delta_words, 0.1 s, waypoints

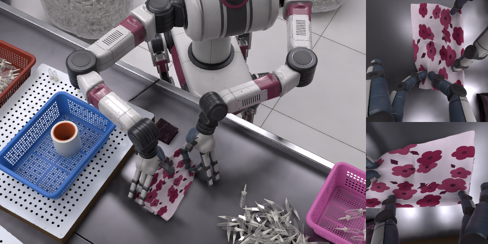R -93 1629 919, 11 99 -8, -59 0 -81, 126, tips 0 -76 145, 23 103 129, 0 74 147, -23 101 131. L 19 1623 960, -29 87 -39, -79 1 61, 0, tips 0 10 144, 23 -93 137, 0 -7 147, -23 -90 139. Camera 1647, 0 82 57, 100 0 0

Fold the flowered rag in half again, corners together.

R down 1 tipaway 0t500501499i500500500m500500499r500502498 L left 3 up 12 away 3 tipnear 1 tipright 1 open 1t500488495i500509505m500521489r500508504
